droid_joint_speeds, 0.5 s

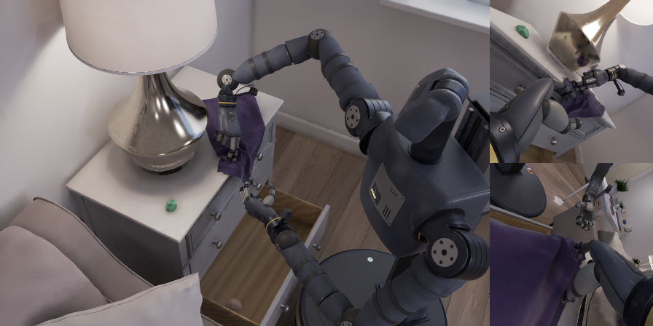R joints 18 94 -40 89 -41 64 52, 414 -487 751, 37 3 -93, -13 99 -2, 96, tips 5 -7 123, 21 117 119, 2 97 125, -10 40 66, -22 39 59. L joints 34 2 -80 84 36 3 84, 347 -302 750, -41 -91 -3, -91 41 -7, 44, tips 15 -17 124, 24 -77 125, 6 -76 125, -10 -41 66, -22 -39 60. Torso joints 532. Camera 692 661 2007, -19 -63 -75, -96 28 1

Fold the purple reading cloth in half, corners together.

[0.01, -0.03, 0.02, -0.10, -0.01, 0.07, -0.04, 0.00, 0.000, 0.000, 0.000, 0.000, 0.000, 0.000, 0.000, 0.000, 0.000, 0.000, 0.000, 0.000, 0.000, 0.000, 0.000, 0.00, 0.00, 0.00, 0.00, 0.00, 0.00, 0.00, 0.54, 0.000, 0.000, 0.000, 0.000, 0.000, 0.000, 0.000, 0.000, 0.000, 0.000, 0.000, 0.000, 0.000, 0.000, 0.000, 0.000]
